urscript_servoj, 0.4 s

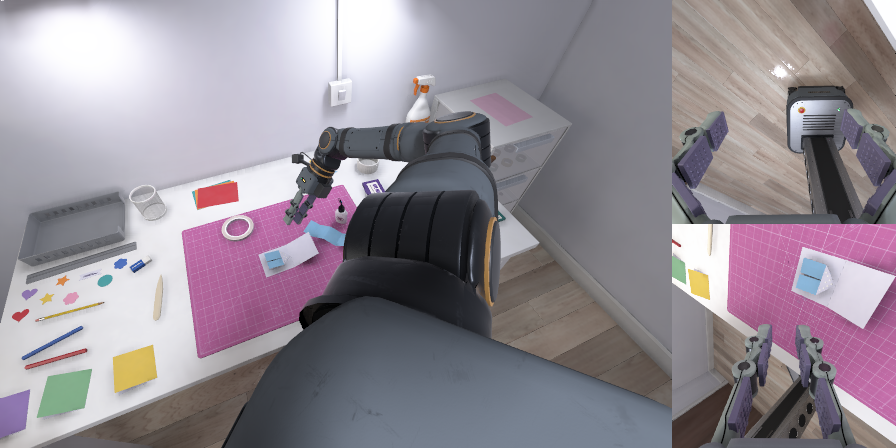R joints -24 72 71 121 -58 -11, 392 -523 210, 33 46 -82, -40 -72 -57, 24. L joints 22 0 80 0 -101 0, 531 216 193, 0 0 -100, 0 -100 0, 106. Torso joints 881. Camera 83 -72 858, 24 -57 -79, -92 -39 0
servoj([-0.4173, 1.2555, 1.2374, 2.1205, -1.0201, -0.1975]) # right
rq_move(198) # right
servoj([0.3774, 0.0008, 1.3940, 0.0007, -1.7711, -0.0002]) # left
rq_move(0) # left
set_torso([0.881])

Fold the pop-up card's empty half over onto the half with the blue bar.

servoj([-0.3511, 1.0560, 0.8929, 2.3955, -1.0226, -0.5251]) # right
